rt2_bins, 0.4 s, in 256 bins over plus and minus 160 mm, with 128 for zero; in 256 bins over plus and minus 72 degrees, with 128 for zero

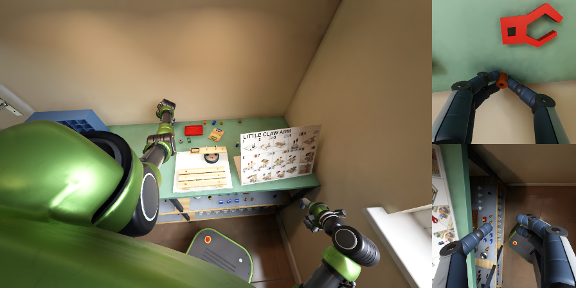R 400 -241 905, 26 -1 -97, -75 -63 -19, 41, tips 0 -30 145, 12 28 147, -12 29 147. L 629 705 821, 30 9 -95, -30 95 0, 10, tips 0 13 145, 12 -15 147, -12 -13 147. Base. Camera 99 36 1577, 54 28 -79, 46 -89 0

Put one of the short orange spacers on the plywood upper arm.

0 128 128 128 128 128 128 171 128 128 128 128 128 128 128 128 128 125 118 142 128 129 124 255 128 128 128 128 128 128 128 129 128 128 128 128
